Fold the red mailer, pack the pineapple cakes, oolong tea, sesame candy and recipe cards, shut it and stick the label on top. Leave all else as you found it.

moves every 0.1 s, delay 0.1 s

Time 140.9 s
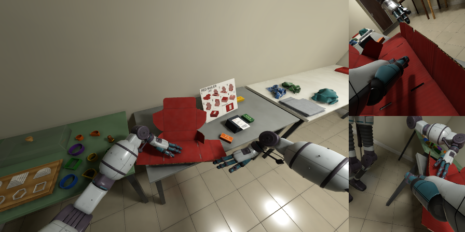C542 R595678336500600499400500494035t572628592i538677619m507689626e661591243 L479686360499600502400499491036t572372591i538322619m506310625e404647263 E500542

R496495514m499500499 Lm499514514
R495496515
R494498514m499501499
R493498515m499500500
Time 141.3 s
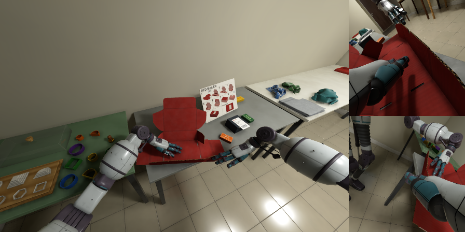C542 R594676341500600499400500494035t572628592i538677619m507688626e659593248 L479686360499600502400499491036t572372591i538322619m506310625e404647263 E500542

R493498515
R492499515m498501499
R491500514 Lm500513514
R490502512m497503498
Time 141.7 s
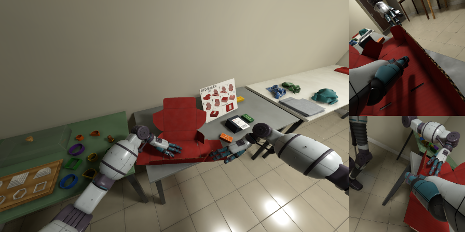C542 R590675348500600499400500494035t572628592i538677619m507689626e656597254 L479686360499600502400499491036t572372591i538322619m506310626e404647263 E500542

R489502512
R487502511m498501499 Lm500513513
R487503510m498501499
R486503508
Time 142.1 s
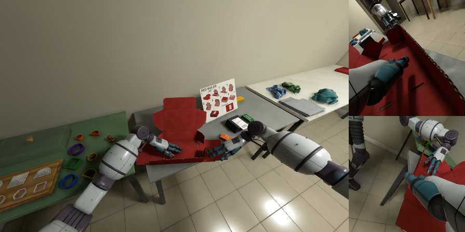C542 R586675351500600499400500494035t572628592i538677619m506689627e653600257 L479686360499600502400499491036t572372591i538322619m506310626e404647263 E500542

R486503505m499501498 Lm500512512
R486503504m499502497
R486504504
R485505502 Lm500512512
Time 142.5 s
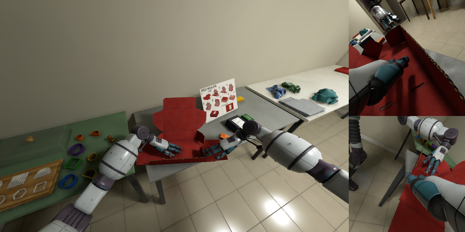C542 R580677353500600499400500494034t572628592i538677619m505688629e650603260 L479686360499600502400499490036t572372591i538322619m506310626e404647263 E500542

R485504501m500504494
R484504499 Lm500512511
R485504499m501505492 Lm500512512
R488504498m501503496
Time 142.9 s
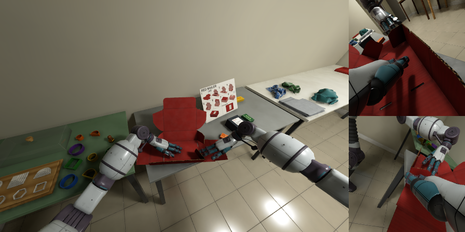C542 R574678353500600499400500494034t572628592i538676620m505688628e648605261 L479686360499600502400499490036t572372591i538322619m506310625e403647263 E500542

R492502498i500501499m501502497 Lm500513512
R496501499m501502497
Rm501502497
Rm500504495 Lm500514514
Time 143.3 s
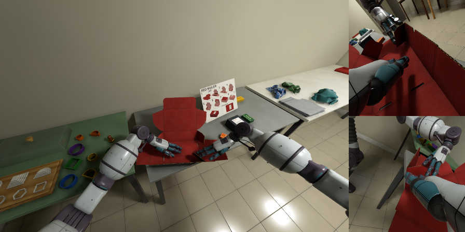C542 R571679353500600499400500494034t572628592i537677620m506687629e647606261 L479686360499600502400499490036t572372591i538322619m506310625e404647263 E500542

Ri501501499
hold
Rm500503497
Rm500503497
R501501501m500503496
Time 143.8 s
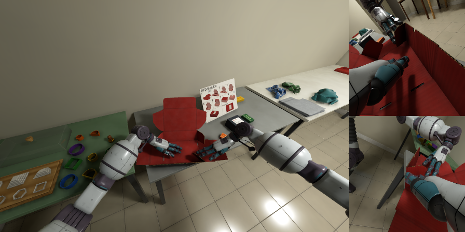C542 R571679353500600499400500494035t572628592i538678619m506689627e647606261 L479686360499600502400499490036t572372591i538322619m506310625e404647263 E500542

R505499501 Lm499514514
R510497501m500501498 Lm499514515
R516496500
R520495500
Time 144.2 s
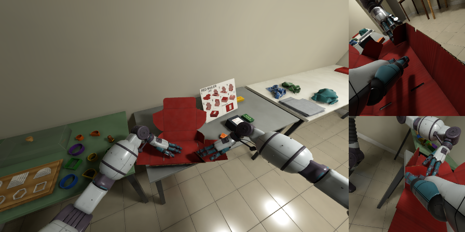C542 R573678353500600499400500494036t572628592i538678619m506690626e648606261 L479686360499600502400499491036t572372591i538322619m506310625e404647263 E500542

R522495500m500502498 Lm500513513
R522496501i500499500
R523497500m500503496 Lm500512512
R522497499m500502497
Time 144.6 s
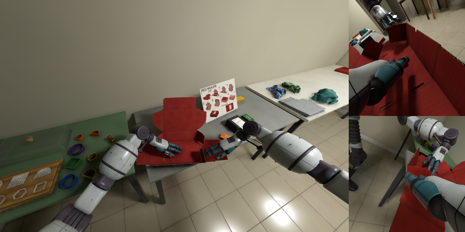C542 R583676353500600500400500494036t572628592i538677619m506690626e652601258 L479686360499600502400499491036t572372591i538322619m506311626e404647263 E500542

R523498498m500501499e509488494
R523499498m500499501
R524500500m500498502
R523503501500500501500m500499501 Lm500512512
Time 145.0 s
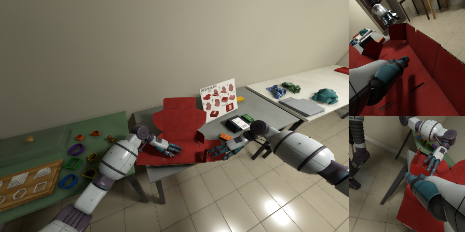C542 R592675351500600500400500494036t572628592i538677619m506691625e655597255 L479686360499600502400499491036t572372591i538322619m506310626e404647263 E500542

R524504502500500502500m500499500
R523506502499500503500 Lm500512511
R523507502499500502500
R522508503500500502500m500501500
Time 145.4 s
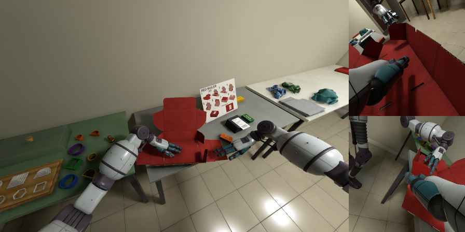C542 R601676352497600500400497494035t572628592i538677619m506689626e655597254 L479686360499600502400499490036t572372591i538322619m506310626e404647263 E500542

R521508503500500502500 Lm500513513
R520508503500501503500
R521508502
R523508502499500502500
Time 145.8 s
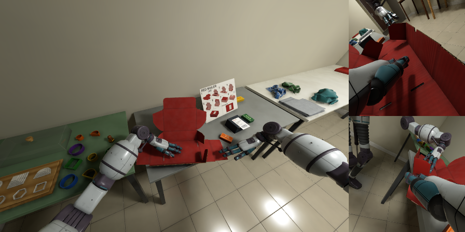C542 R610679353493600499400493495035t572628592i538677619m506690626e655598254 L479686360499600502400499490036t572372591i538322619m506310625e404647263 E500542

R523509502499500502500m500500499
R522509503500500502500 Lm500514514
R522510502500500502500m500500499
R522511502500500502500e497501506
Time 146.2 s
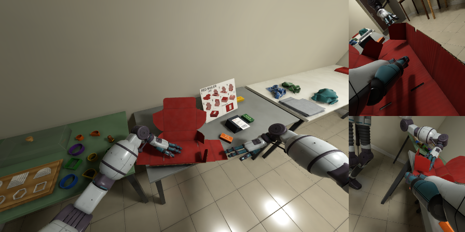C542 R618682353490599499401490495035t572628592i538677619m506690626e654599254 L479686360499600502400499490036t572372591i538322619m506310625e404647263 E500542

R519514502500500502500
R515516502500500501500
R508521500
R504523501m500500501
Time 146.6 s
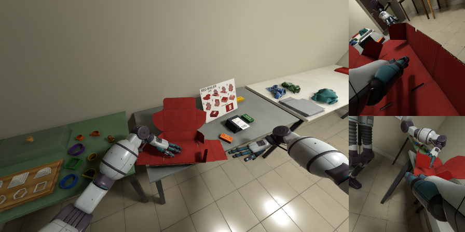C542 R626687354486599499401486494035t572628592i538677619m506690625e652601257 L479687361499600502400499491036t572372591i538322619m506311626e404647264 E500542

R501523501
R499522501 Lm500513514
R492516501
R484511500
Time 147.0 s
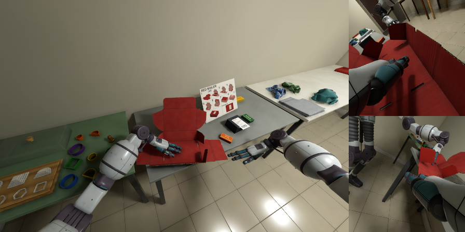C542 R627697354486599499401486494035t572628592i538677619m506690626e648606260 L479686361499600502400499490036t572372591i538322619m506310626e404647263 E500542

R480505499 Lm499513513
R479503499 Lm499512512
R482501500 Lm499511512
R487500500 Lm500512512
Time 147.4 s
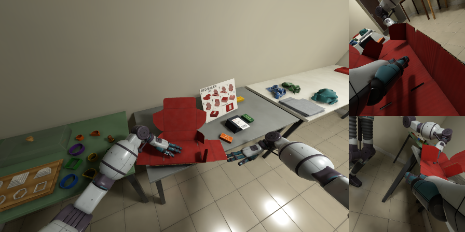C542 R620699354487599499401487494035t572628592i538677619m506690626e647608259 L479686361499600502400499491036t572372591i538322619m506310626e404647263 E500542

R493500500
Rm500499500 Lm500515514
Lm500513512
Rm500501498 Lm500512512
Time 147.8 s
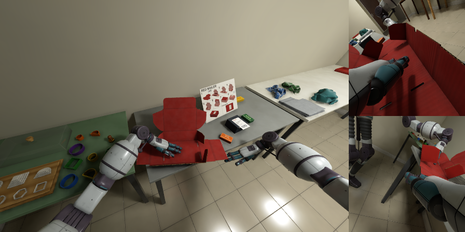C542 R616699353487599499401487494035t572628592i538677619m506689627e647608258 L479687361499600502400499491036t572372591i538322619m506310626e404647263 E500542

Lm500512512
R500500501m500501499 Lm500512512
R500497501
R499493501
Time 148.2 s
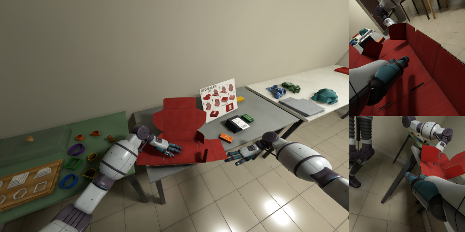C542 R616699353487599499401487494035t572628592i538677619m506690625e647608258 L479687361499600502400499490036t572372591i538322619m506310625e404647263 E500542

R499488501m500501499e507492499
R499485501
R499483502
R498483503
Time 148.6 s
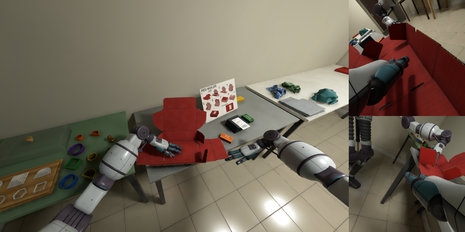C542 R616694353487599499401487494035t572628592i538677619m506690625e650605257 L479686360499600502400499490036t572372591i538322619m506310625e404647263 E500542

R499484505
R498484506m501500500
R497484506
R496484506
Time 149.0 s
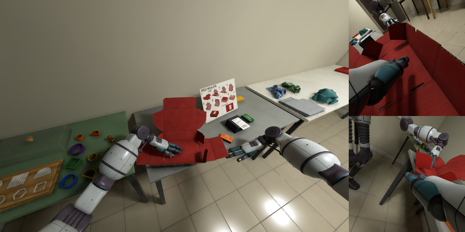C542 R615687355487599499401487494035t572628592i538677619m506690625e651603257 L479686360499600502400499490036t572372591i538322619m506310625e404647263 E500542

R495485506m499500500
R495485507 Lm500513513
R495485506
R494485506
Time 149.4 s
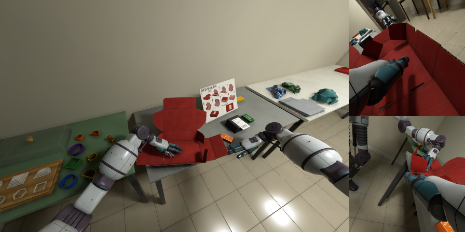C542 R613680357487599499401487494035t572628592i538677619m507689626e652601258 L479686360499600502400499490036t572372591i538322619m506310625e404647263 E500542

R493485506
R492486506m499501499
R491487507e501495505
R491487507
